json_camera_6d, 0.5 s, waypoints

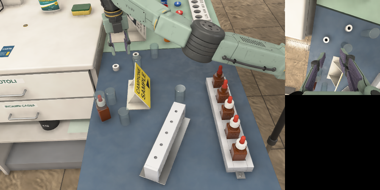R -86 -178 1019, 9 70 71, 96 -24 11, 42. Base. Camera 715, -8 -70 -71
{"arm": {"position": [-0.086, -0.178, 1.019], "rotation": [-0.248, -0.675, 0.695, 0.965, -0.237, 0.114], "gripper": 0.042}, "base": [0.000, 0.000, 0.000]}

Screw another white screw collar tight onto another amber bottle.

{"arm": {"position": [-0.120, -0.163, 1.072], "rotation": [-0.540, -0.571, 0.619, 0.838, -0.431, 0.333], "gripper": 0.042}, "base": [0.000, 0.000, 0.000]}
